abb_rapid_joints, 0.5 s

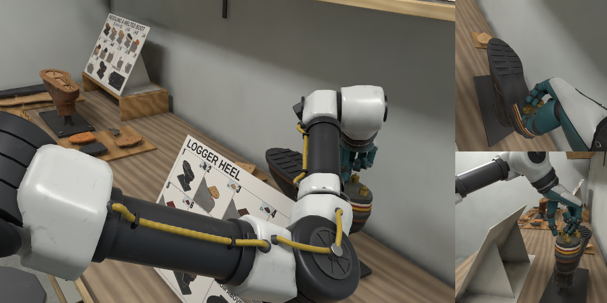R joints 24 60 85 50 -74 12, 491 -597 238, 1 0 -100, 96 -29 0, 28, tips 15 25 124, 23 68 125, 6 68 125, -9 40 66, -22 39 60. Torso joints 405. Base. Camera -267 -396 658, 90 4 -44, 7 -100 4
MoveAbsJ [23.9,59.6,84.9,50.2,-74.1,12.1], vmax, fine, tool0;
g_MoveTo 27.7;
Set_thumb [15.0,25.3,124.1];
Set_index [23.2,68.3,125.0];
Set_middle [5.9,67.8,124.9];
Set_ring [-9.5,40.1,66.0];
Set_little [-21.6,39.4,59.8];
Set_torso [404.8];
Set_base [0.0,0.0,0.0];

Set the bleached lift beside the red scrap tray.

MoveAbsJ [24.4,59.1,84.8,49.9,-74.9,10.7], vmax, fine, tool0;
g_MoveTo 6.1;
Set_thumb [15.0,36.3,124.1];
Set_index [23.3,57.2,125.0];
Set_middle [5.9,56.8,124.9];
Set_ring [-9.5,40.2,65.3];
Set_little [-21.5,39.5,59.9];
